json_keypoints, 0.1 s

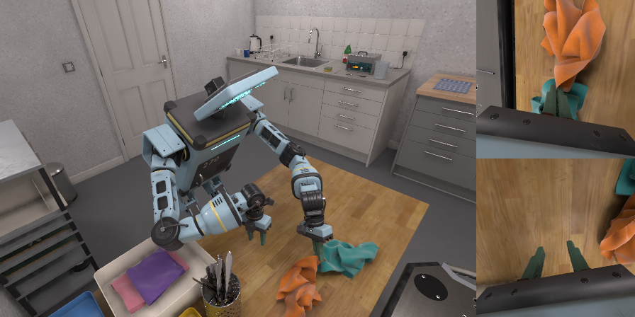R 487 -158 848, 9 0 -100, 98 18 9, 44. L 699 -57 837, 41 -24 -88, -87 17 -45, 2. Base. Camera 930 -661 1651, -61 58 -54, 71 70 -4
{"right": {"points": [477.1, -157.7, 967.1, 456.3, -163.5, 844.8, 518.7, -152.1, 850.3]}, "left": {"points": [649.3, -29.0, 943.1, 689.0, -55.3, 832.4, 708.0, -59.1, 842.3]}, "base": [0.0, 0.0, 0.000]}

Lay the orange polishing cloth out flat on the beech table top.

{"right": {"points": [477.1, -157.6, 967.0, 456.4, -163.4, 844.8, 518.7, -152.0, 850.2]}, "left": {"points": [646.1, -26.0, 948.1, 684.5, -52.1, 836.8, 705.9, -56.3, 847.8]}, "base": [0.0, -0.2, 0.000]}
